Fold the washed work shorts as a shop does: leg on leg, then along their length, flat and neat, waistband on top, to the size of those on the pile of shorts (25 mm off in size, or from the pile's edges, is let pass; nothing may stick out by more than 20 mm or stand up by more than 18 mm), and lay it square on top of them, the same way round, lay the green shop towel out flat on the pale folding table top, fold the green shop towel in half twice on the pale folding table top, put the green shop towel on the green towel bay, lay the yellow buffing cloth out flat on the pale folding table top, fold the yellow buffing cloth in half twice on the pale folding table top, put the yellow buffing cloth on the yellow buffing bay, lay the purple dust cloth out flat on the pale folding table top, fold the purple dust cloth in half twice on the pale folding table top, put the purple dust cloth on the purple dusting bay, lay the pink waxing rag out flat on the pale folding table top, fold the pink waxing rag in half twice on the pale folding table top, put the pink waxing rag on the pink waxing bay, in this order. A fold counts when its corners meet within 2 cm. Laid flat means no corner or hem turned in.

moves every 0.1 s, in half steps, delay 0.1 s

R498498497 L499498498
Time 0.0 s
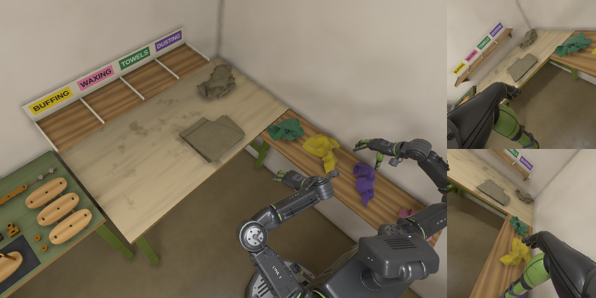C557 R674747403500600500443500582096t515488623i521606624m504606625r487607622l472604602e745734348 L588758371500600500557500418096t515512623i521394624m504394625r487393622l472396602e537719309

B502500500
B506500501
B513499502
R497498502 L496500500 B520499504
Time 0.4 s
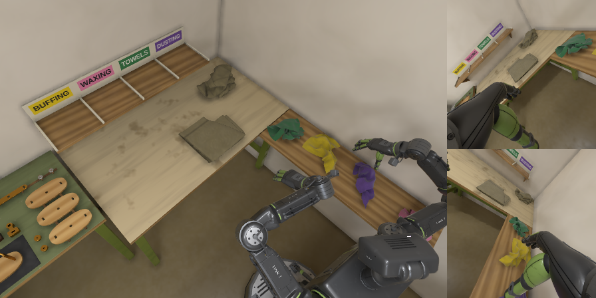C557 R673747404500600500442500582096t515488623i521606624m504606625r487607622l472604602e743734350 L586758372500600500558500418096t515512623i521394624m504394625r487393622l472396602e535719311

B526498505
B531498506
B537498507
B543498507
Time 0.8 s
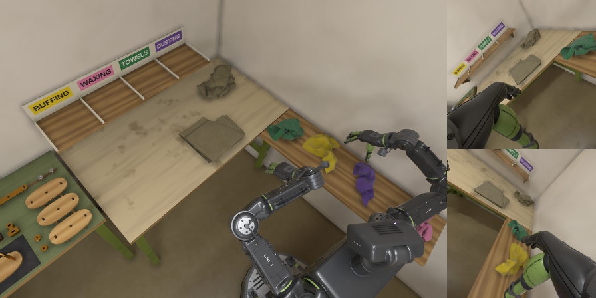C557 R665747415500600500441500581096t515488623i521606624m504606625r487607622l472604602e738734359 L579758381500600500559500419096t515512623i521394624m504394625r487393622l472396602e530719318

B547497508
B552497509
B555497510
B559497511
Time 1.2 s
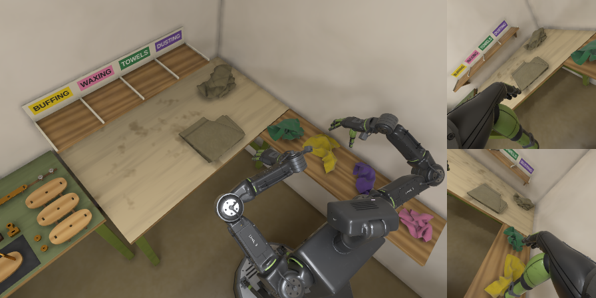C557 R648747436500600500439500579096t515488623i521606624m504606625r487607622l472604602e721734385 L563758400500600500561500421096t515512623i521394624m504394625r487393622l472396602e515719336

B561496511
B563496511
B565496512
B566497512
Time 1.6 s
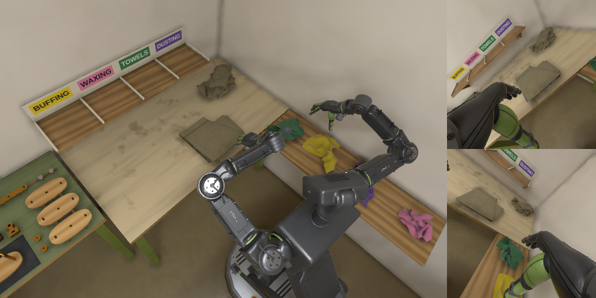C557 R631747457500600500437500577096t515488623i521606624m504606625r487607622l472604602e708734404 L547758418500600500563500423096t515512623i521394624m504394625r487393622l472396602e503719350

B566497512
B564497511
B563496512
B560496511
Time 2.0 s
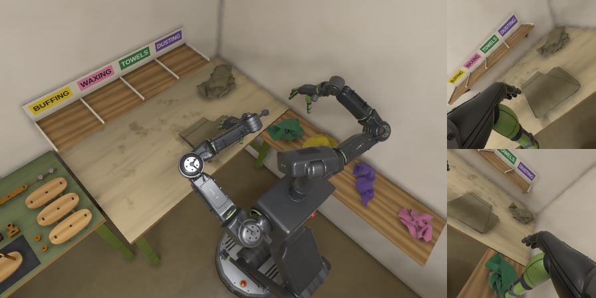C557 R609747481500600500434500575096t515488623i521606624m504606625r487607622l472604602e688734431 L526758439500600500566500425096t515512623i521394624m504394625r487393622l472396602e485719370

B559497511
B556497510
B551497509
B548497508
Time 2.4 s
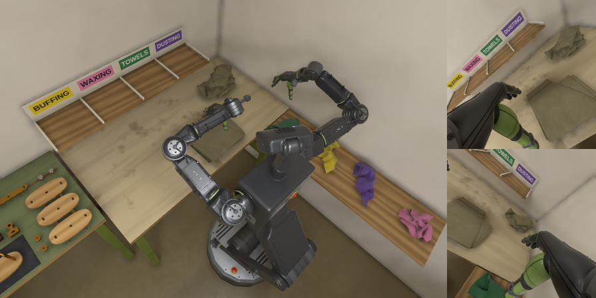C557 R587747503500600500431500573096t515488623i521606624m504606625r487607622l472604602e665734459 L506758459500600500569500427096t515512623i521394624m504394625r487393622l472396602e465719390

B543498508
B537498507
B531498506
B526498504
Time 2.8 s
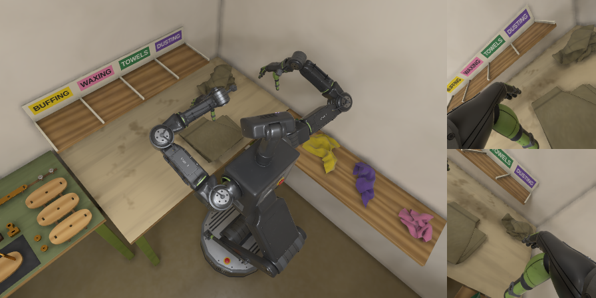C557 R575747515500600500430500571096t515488623i521606624m504606625r487607622l472604602e655734470 L494758469500600500570500429096t515512623i521394624m504394625r487393622l472396602e456719398

B520499503
B513499502
B506500502
hold
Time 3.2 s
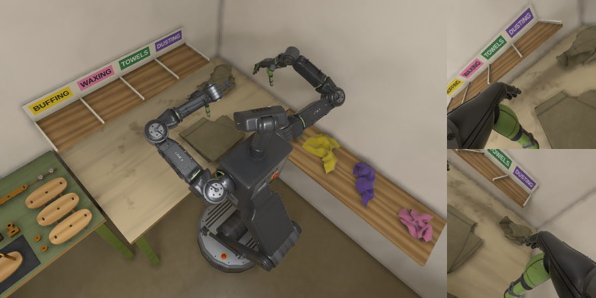C557 R569747521500600500429500571096t515488623i521606624m504606625r487607622l472604602e649734478 L489758474500600500571500429096t515512623i521394624m504394625r487393622l472396602e450719404

hold
hold
hold
R495500503t500501500i500499500m500499500r500499500l500499500
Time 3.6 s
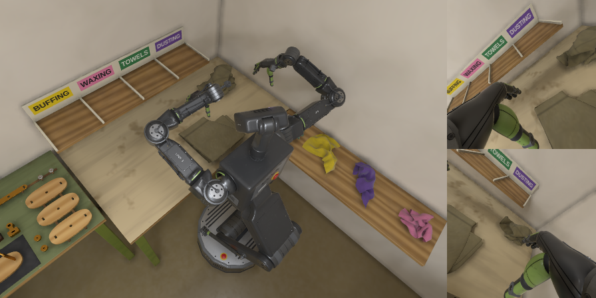C557 R569747520500600500429500571096t515488623i521606624m504606625r487607622l472604602e648734479 L489758473500600500571500429096t515512623i521394624m504394625r487393622l472396602e450719404

R485500511501502502500t500511501i500488501m500488500r500488500l500491505 L499498498
R473504521t500512501i500486501l500492504
R458510532503504501500t500507501i500494500m500488500r500489500
R450518541504506502500t500506500i500496500m500495500l501495502
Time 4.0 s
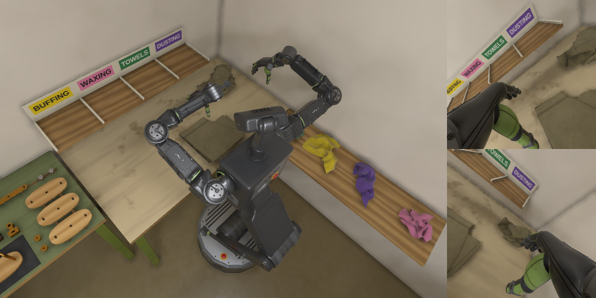C557 R565748524499600500430499571080t515499624i521593625m504595625r487596622l472596607e645736483 L489758474500600500571500429096t515512623i521394624m504394625r487393622l472396602e450719404

R443524552505506504500m500499500r500497500
R438526557506506503500t500515501i500492501m500499500
R436528556506506503500t500505500i500497500m500498500
R436528554506506503500t500498500i500501500m500499500
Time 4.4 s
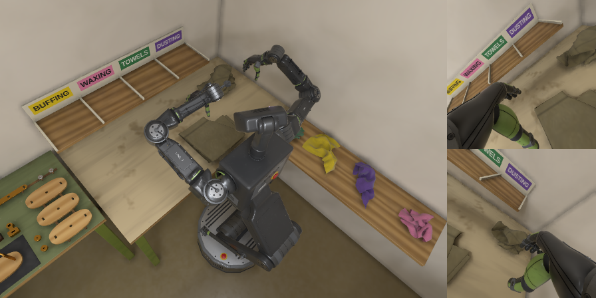C557 R552754536497600503433495575066t515508625i521588626m504592625r488592622l473591609e629752499 L489758474500600500571500429096t515512623i521394624m504394625r487393622l472396602e450719404

R439530550506506503500
R440532547506508503500
R440538547506508503500
R441542549506506503500
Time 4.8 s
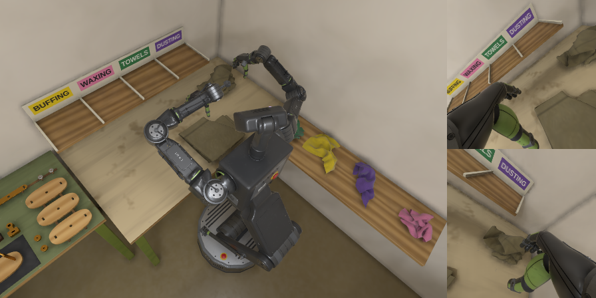C557 R537763549495600507438491578072t515504625i521590626m504591625r488592622l473591609e612763507 L489758474500600500571500429096t515512623i521394624m504394625r487393622l472396602e450719404

R441546546506506503500
R444548542508506505500
R447548540508506505500
R451550543505508504500
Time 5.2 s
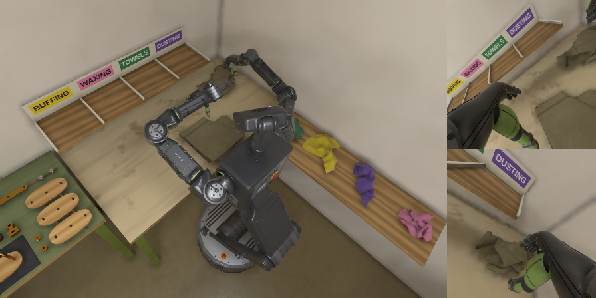C557 R525774560492599511442487580072t515503625i521590626m504591625r488592622l473591609e602769508 L489758474500600500571500429096t515512623i521394624m504394625r487393622l472396602e450719404

R451552543505508504500
R450556541506508503500
R451556538506508503500
R454556536506508503500e460518498
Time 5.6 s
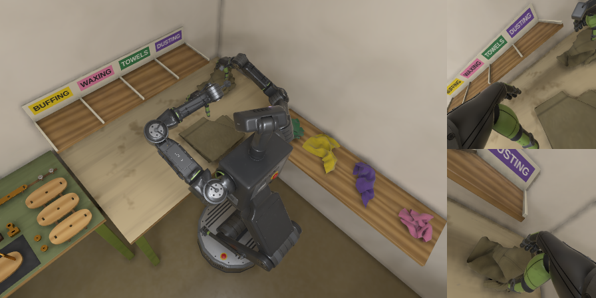C557 R515785568491599514447484583072t515503625i521590626m504591625r488592622l473591609e595773509 L489758474500600500571500429096t515512623i521394624m504394625r487393622l472396602e450719404

R460554531505508501500
R465554527504508502500
R473546521504506502500
R480536514504504502500
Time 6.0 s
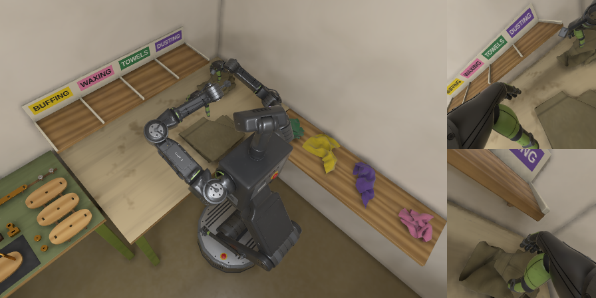C557 R506798576491598517452481586072t515503625i521590626m504591625r488592622l473591609e585778508 L489758474500600500571500429096t515512623i521394624m504394625r487393622l472396602e450719404

R491518505
hold
R501496497
hold
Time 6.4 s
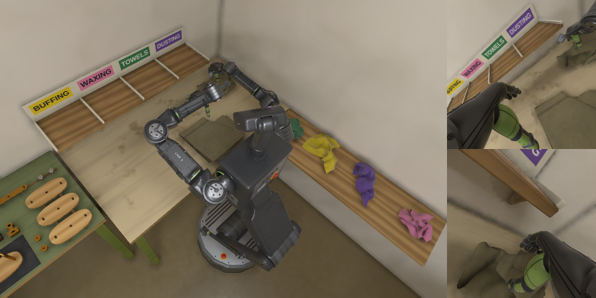C557 R505801577490598518453480586072t515503625i521590626m504591625r488592622l473591609e584779507 L489758474500600500571500429096t515512623i521394624m504394625r487393622l472396602e450719404

hold
R499500498
R499506498
R499508498499502498500
R499508498
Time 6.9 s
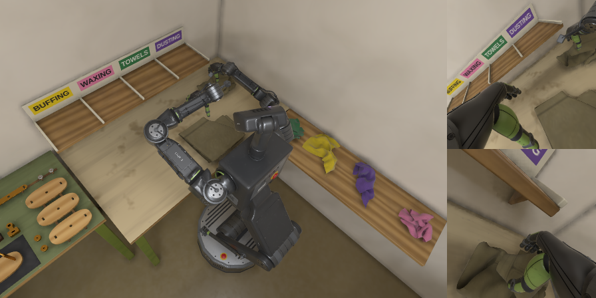C557 R505802577490598518453480586072t515503625i521590626m504591625r488592622l473591609e583779507 L489758474500600500571500429096t515512623i521394624m504394625r487393622l472396602e450719404

R499506498
R499508498
R499508498
R499508498
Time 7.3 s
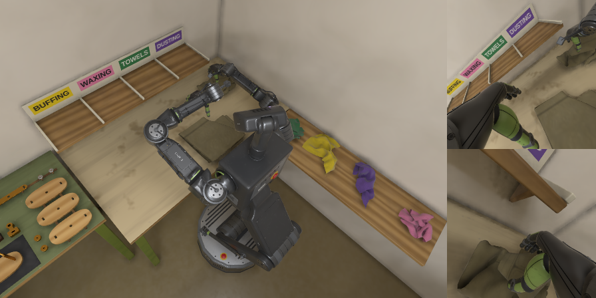C557 R504804577491598517453481586072t515503625i521590626m504591625r488592622l473591609e583780507 L489758474500600500571500429096t515512623i521394624m504394625r487393622l472396602e450719404

R497508499499500498500
R497508499
R498506497
R498508497498500501500
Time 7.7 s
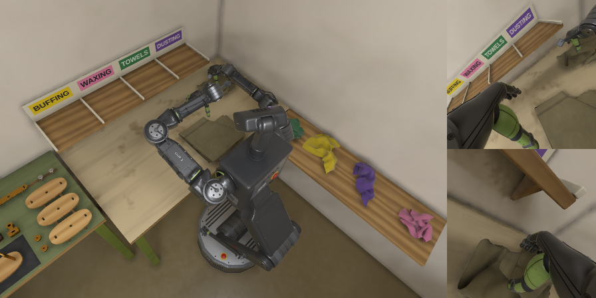C557 R504807578492598517453481586072t515503625i521590626m504591625r488592622l473591609e582780506 L489758474500600500571500429096t515512623i521394624m504394625r487393622l472396602e450719404

R498508497
R499508498499500498500
R499508498
R499506498
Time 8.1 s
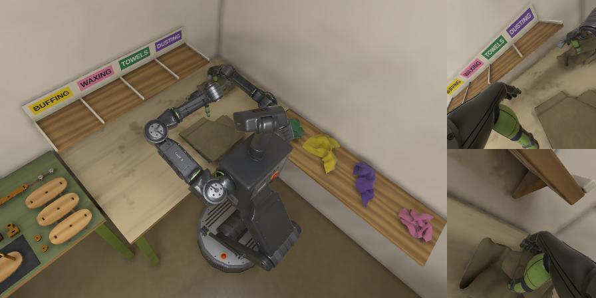C557 R504809578492598516453482587072t515503625i521590626m504591625r488592622l473591609e581781506 L489758474500600500571500429096t515512623i521394624m504394625r487393622l472396602e450719404

R499508498
R499510498
R499510498
R499508498497500499500
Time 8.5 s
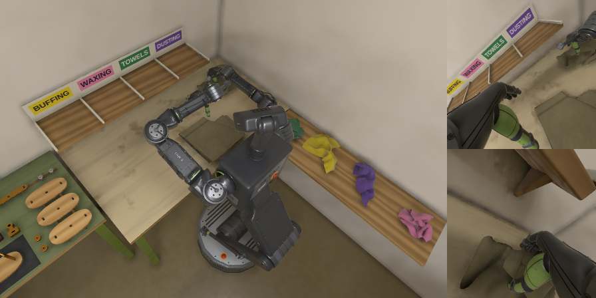C557 R503811578492598516453483587072t515503625i521590626m504591625r488592622l473591609e581782506 L489758474500600500571500429096t515512623i521394624m504394625r487393622l472396602e450719404

R496508498
R496508498
R499510498
R499508498
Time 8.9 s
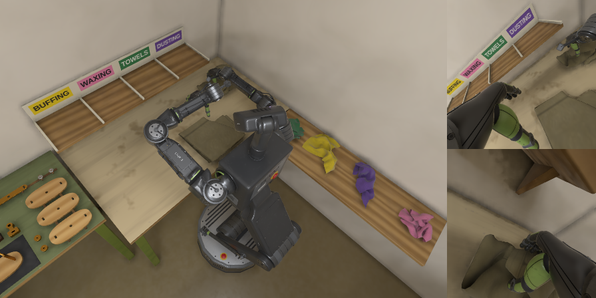C557 R503814578493599514453484587072t515503625i521590626m504591625r488592622l473591609e579782505 L489758474500600500571500429096t515512623i521394624m504394625r487393622l472396602e450719404

R497508499
R497508499499500498500
R498508501
R497506499
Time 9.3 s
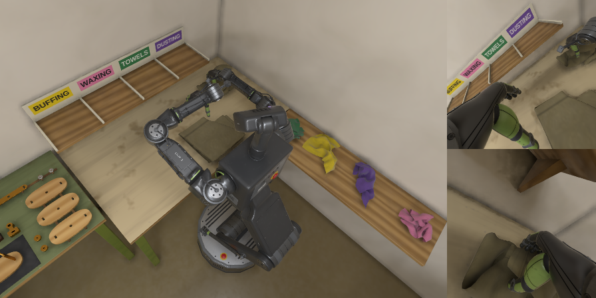C557 R502817578493599514453485587072t515503625i521590626m504591625r488592622l473591609e578783505 L489758474500600500571500429096t515512623i521394624m504394625r487393622l472396602e450719404

R497508499
R497508499
R497508499497500499500
R499508498
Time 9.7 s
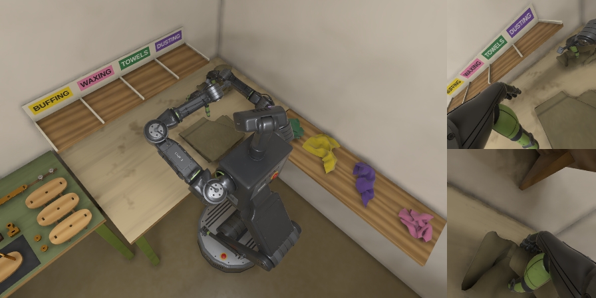C557 R502819579493599513453485587072t515503625i521590626m504591625r488592622l473591609e577783505 L489758474500600500571500429096t515512623i521394624m504394625r487393622l472396602e450719404

hold
hold
hold
hold
hold
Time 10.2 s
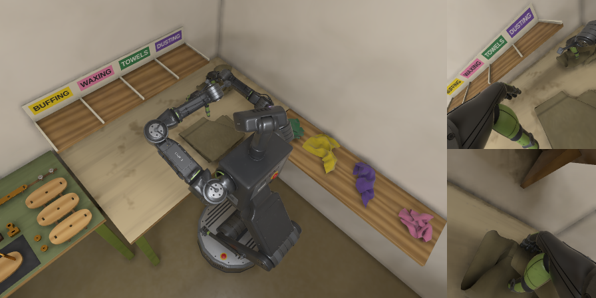C557 R502820579494599512453486587072t515503625i521590626m504591625r488592622l473591609e577783505 L489758474500600500571500429096t515512623i521394624m504394625r487393622l472396602e450719404

R500494496
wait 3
R501498497t500504500i500496500m500495500r500495500l499495501
R502500499l499495501
R503502501m500495500r500495500l500497500
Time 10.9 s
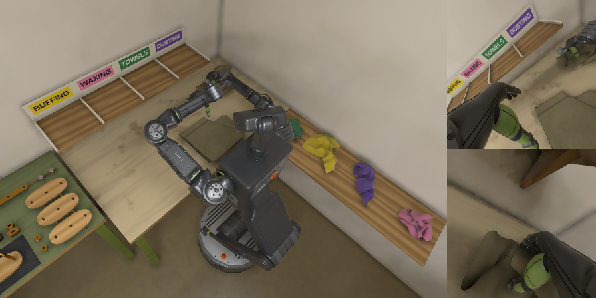C557 R502820579494599512453486587070t515504625i521590626m504590625r488591622l473589609e577783505 L489758474500600500571500429096t515512623i521394624m504394625r487393622l472396602e450719404

R502504499t500503500i500496500m500495500r500495500
R502502499t500503500i500496500m500495500r500495500l499503498
R502502499t500503500i500496500m500495500r500495500l499503498
Rt500503500i500496500m500495500r500495500l499508498
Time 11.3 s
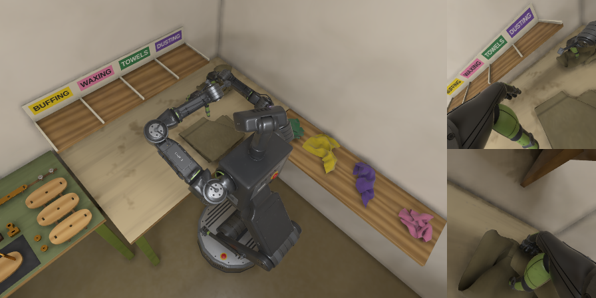C557 R502821579494599512453486587060t515508625i521584626m504583625r488584622l474583611e577784505 L489758474500600500571500429096t515512623i521394624m504394625r487393622l472396602e450719404

Rt500504500i500495500m500495500r500495500
Rt500504500m500495500r500495500
Rt500504500i500495500m500495500r500495500
Rt500504500i500495500m500495500r500495500
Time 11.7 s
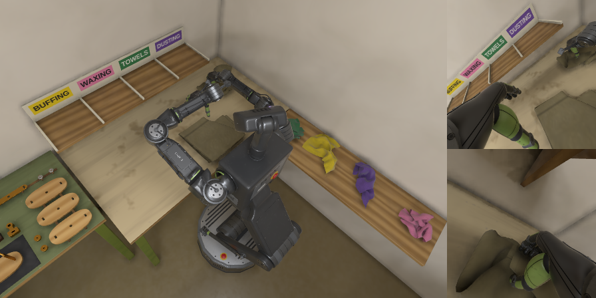C557 R502822580493599512453486587050t515513625i521579626m504577626r488577622l473590609e577784504 L489758474500600500571500429096t515512623i521394624m504394625r487393622l472396602e450719404

Rt500504500i500494500m500494500r500495500
Rt500504500i500494500m500494500r500495500
Rt500504500i500494500m500494500r500495500
Rt500504500i500494500m500494500r500495500
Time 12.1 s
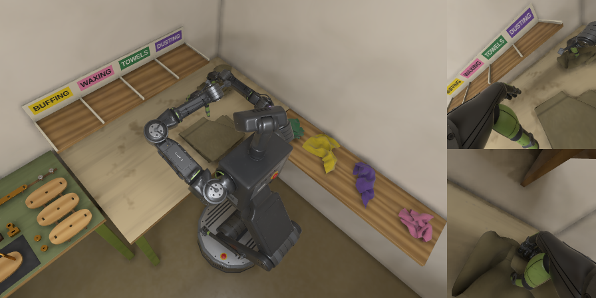C557 R502822580494599512453486587040t515517625i521573626m504572626r488572622l473590609e577784504 L489758474500600500571500429096t515512623i521394624m504394625r487393622l472396602e450719404

Rt500505500i500493500m500494500r500495500
Rt500505500i500493500m500494500r500494500
Rt500505499i500493499m500494499r500494500
Rt500505499i500493499m500493499r500494500
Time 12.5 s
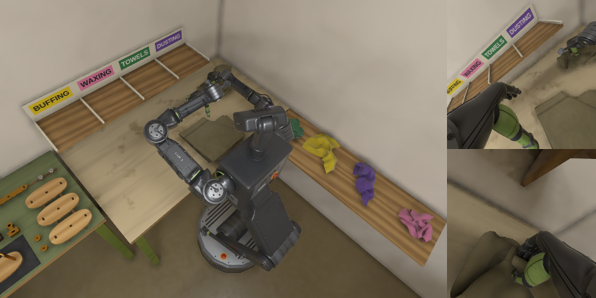C557 R502822580494599512453486587028t515522625i521565626m504565626r488566622l473590609e577784504 L489758474500600500571500429096t515512623i521394624m504394625r487393622l472396602e450719404

Rt500505500i500494500m500494500r500494500
Rm500495500r500494500
Rt500503500i500495500m500494500r500494499
Rt499505500i500494500m500494500r500494499
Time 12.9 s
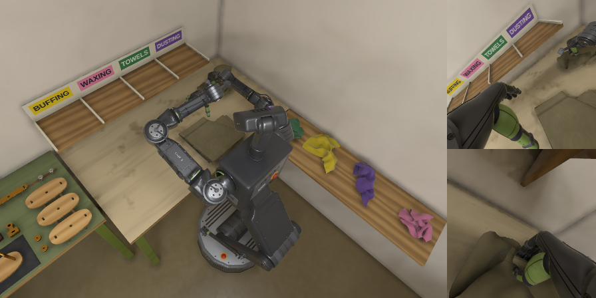C557 R502822580494599512453486587016t515527624i521558626m504558626r488559622l472590609e577784504 L489758474500600500571500429096t515512623i521394624m504394625r487393622l472396602e450719404

Ri500494500m500494500r500494499
Rt500505500i500494499m500493499r500495500
Rt500505500i500494498m500493499r500495500
Rt500506500r500495500
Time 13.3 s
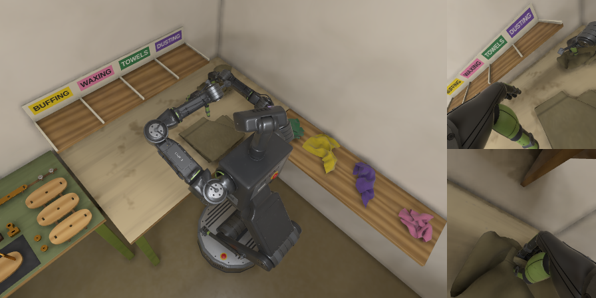C557 R502822580494599512453486587005t515531625i521551626m504552626r488553622l472590609e577784504 L489758474500600500571500429096t515512623i521394624m504394625r487393622l472396602e450719404

Rt500506499r500495500
Rt500508499
Rt501509497m500497498
Rt502523491i499491496m501493496l500499500
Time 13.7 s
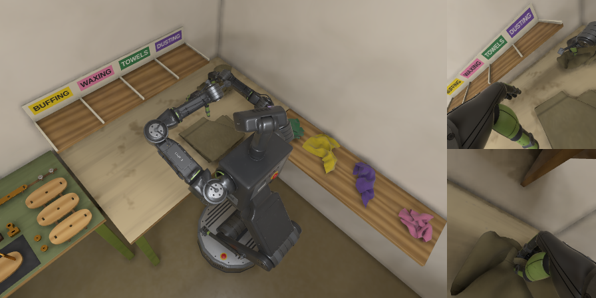C557 R502822580494599512453486587001t515533625i521549625m504549626r487548622l472590609e577784504 L489758474500600500571500429096t515512623i521394624m504394625r487393622l472396602e450719404

R501496497t505536483i498483492m501489494
R502488496t505540479i497480490m501487493l500498501
R503476494503502501500l500497501
R506462490
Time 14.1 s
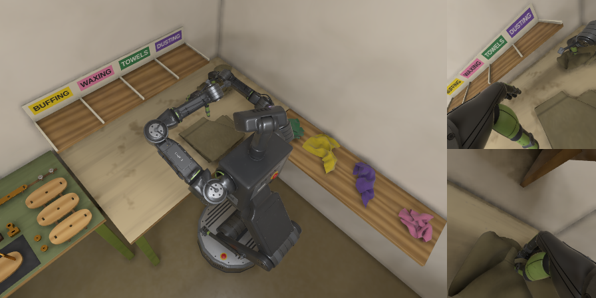C557 R502820579494599512453486587000t515536625i521549625m505549626r487547622l472589609e577783505 L489758474500600500571500429096t515512623i521394624m504394625r487393622l472396602e450719404

R508454486504500502500l500499500
R510446482
R513444479504498502500e528486509
R514444473504496502500l500499500
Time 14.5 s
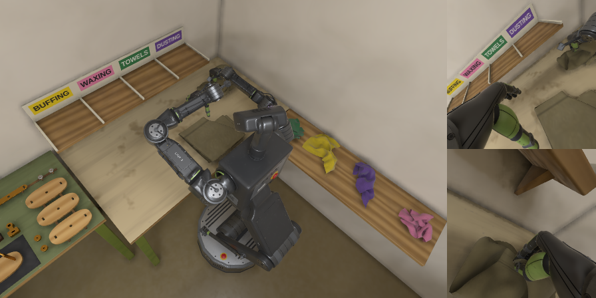C557 R504811577492599515453483587000t515536624i521549625m505549626r487547622l472587610e581782505 L489758474500600500571500429096t515512623i521394624m504394625r487393622l472396602e450719404

R518446471504494502500
R518446468504492502500
R518448464504492502500
R521448460504494502500
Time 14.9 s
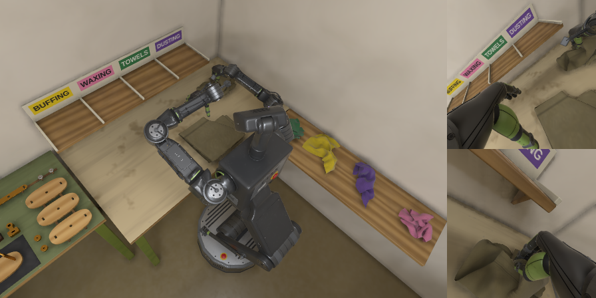C557 R508800571489598518450479584000t515536624i521549625m505549626r487547622l472586610e589780507 L489758474500600500571500429096t515512623i521394624m504394625r487393622l472396602e450719404

R522452459504494502500
R523456461504492502500i497479489
R522464462503492501500
R517470467503496501500
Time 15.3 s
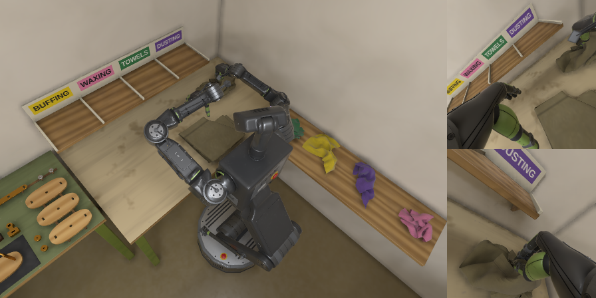C557 R512790563486597521446475580000t515536624i521549625m505549626r488547622l472586610e598778506 L489758474500600500571500429096t515512623i521394624m504394625r487393622l472396602e450719404

R513476474501496502500
R506484483
hold
hold
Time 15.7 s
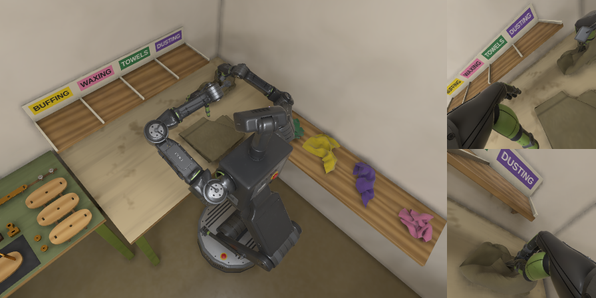C557 R515787559485597521444474579000t515537624i522549625m505549626r487547622l472586610e602776506 L489758474500600500571500429096t515512623i521394624m504394625r487393622l472396602e450719404

hold
hold
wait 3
R501482495503498501500 L494498490503504501500
R505466492 L488496479504508502500
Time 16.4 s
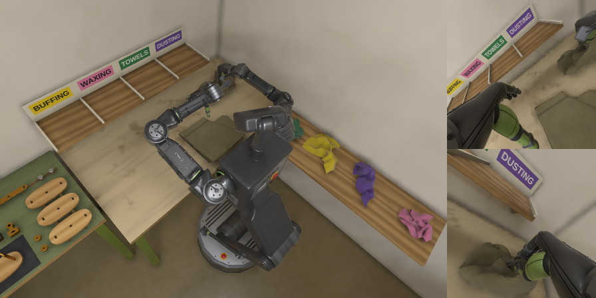C557 R515786559485597521444474579000t515537624i522549625m505549626r487547622l472586610e602776506 L489758474500600500571500429096t515512623i521394624m504394625r487393622l472396602e450719404

R510450489504496502500 L478494471505512504500
R511440487504492502500 L473492465508516505500
R512432486504492502500 L469492460508520505500
R510426482505492504500 L469494455508522505500
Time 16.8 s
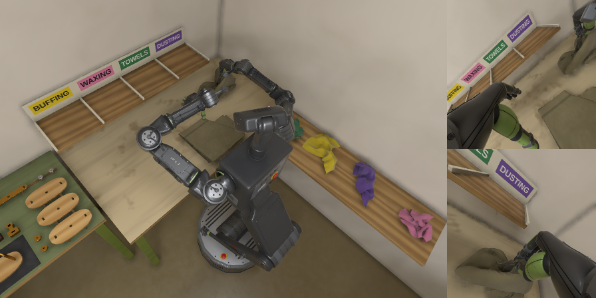C557 R516776557482596523441471576000t515537624i522549625m505549626r487547622l472586610e604773507 L484757468497600505563505422096t515512623i521394624m504394625r487393622l472396602e444720397

R507424480505490504500e504470507 L467496456510522506500
R507422480505490504500 L468496458510520506500
R508422479505492504500 L468494458508520505500
R509426476504492502500 L468492461508522505500
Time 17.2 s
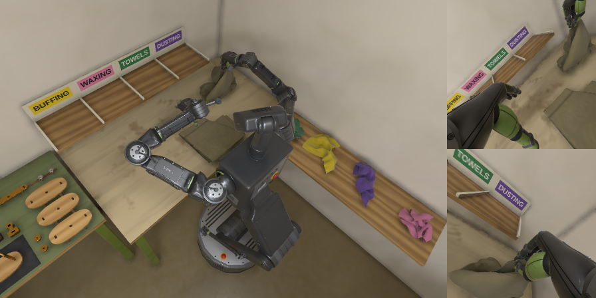C557 R518760554478594525438466571000t515537624i522549625m505549626r487547622l472586610e604767508 L477757460494599512549513414096t515512623i521394624m504394625r487393622l472396602e435724383

R509426476505490504500 L468490461509522507500
R507426480505490504500 L469492463510520506500
R508426482505492504500 L467492464511520503500
R506424483505492504500 L466490462511520503500e489526414
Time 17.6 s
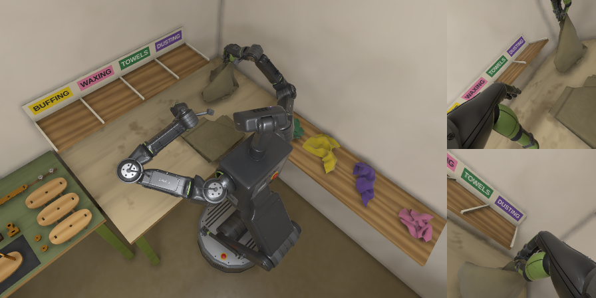C557 R520743549473592527434462564000t515537624i522549625m505549627r487547622l472586610e602761510 L469755452493597521533522408096t515512623i521394624m504394625r487393622l472396602e429731363

R503420482506492506500 L466490462513520502500
R502418480506492506500 L467490464513520502500
R500418477506492506500 L466490466512518500500
R500420472504492507500 L466490469512518500500
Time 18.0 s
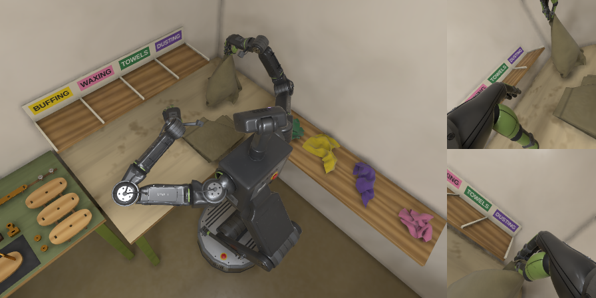C557 R520728546468590528432457559000t515537624i522549625m505549627r487547622l472586610e598756512 L462753445495595530520530407096t515512623i521394624m504394625r487393622l472396602e428736349

R496422465506492506500 L467490468512520500500
R495424464506494506500 L466490466513520502500
R492428463506492506500 L466490466513520502500
R490432464506492506500 L466490469513520502500
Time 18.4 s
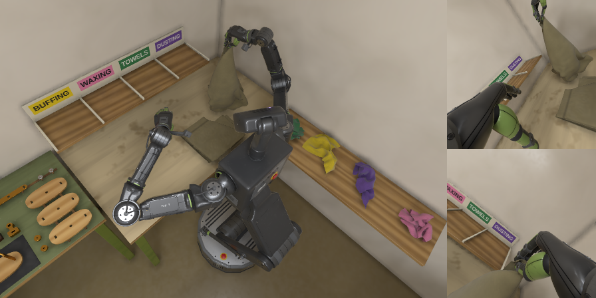C557 R519712540462588530431452554000t515537624i522549625m505549627r488547622l472586610e591748513 L455751439499592538506538408096t515512623i521394624m504394625r487393622l472396602e431742333

R490438464506492506500 L468490473513520502500
R490442464504492507500 L470490476513518502500
R486446460504490507500 L471490475513518499500
R481450456504490507500 L473490474512520497500
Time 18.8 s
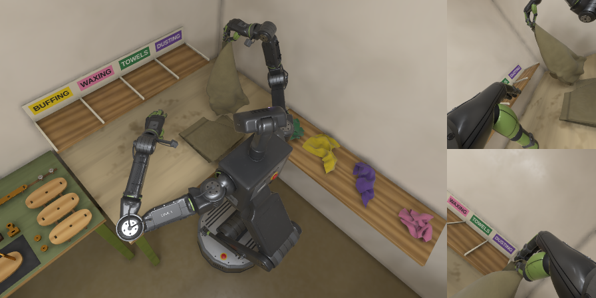C557 R516699532456585530430447548000t515537624i522549625m505549627r488547622l472586610e585741513 L448749434504588547493547412096t515512623i521394624m504394625r487393622l472396602e435746322

R477452449503490505500 L472490472512520497500
R475452445503490505500 L470490473512520497500
R468456442504488507500 L470490476512520497500
R464460442504488507500 L472490480512520497500
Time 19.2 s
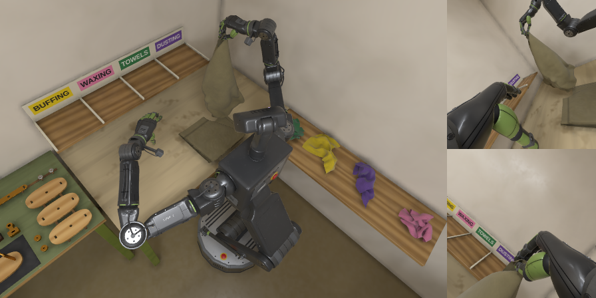C557 R509688520449582528429442540000t515537624i522549625m505549627r488547622l472586610e576732511 L441747428515583555480556420096t515512623i521394624m504394625r487393622l472396602e439748315

R461466446503490505500 L476490484512518497500
R464472451503492505500e472476491 L482492485512516497500
R474478460502494503500 L487492487508512498500
R483482468502494503500 L492492491506510499500
